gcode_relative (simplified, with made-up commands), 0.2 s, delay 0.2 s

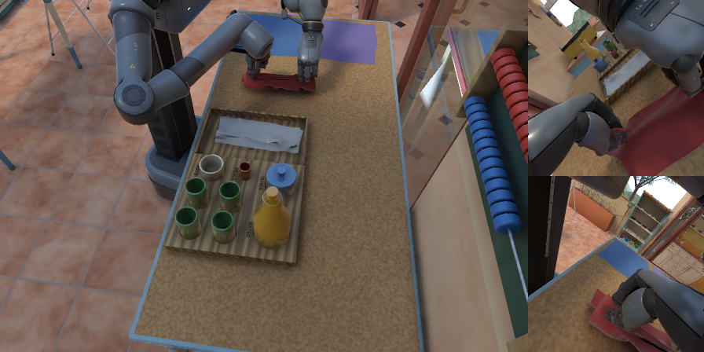R 331 -64 55, -7 -1 -100, -25 97 1, 0, tips 22 39 123, 24 55 123, 6 50 120, -13 40 67. L 490 -26 61, 6 2 -100, -27 96 0, 0, tips 23 -39 124, 24 -55 123, 6 -49 120, -13 -40 67. Base. Camera 737 -951 836, -22 54 -81, 92 39 0

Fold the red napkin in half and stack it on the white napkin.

T1 G91 G1 X3.5 Y-16.0 Z-9.5 A0.2 B-1.3 C0.0 S0.0
T2 G91 G1 X3.2 Y-15.4 Z-9.9 A-0.2 B1.5 C0.0 S0.0
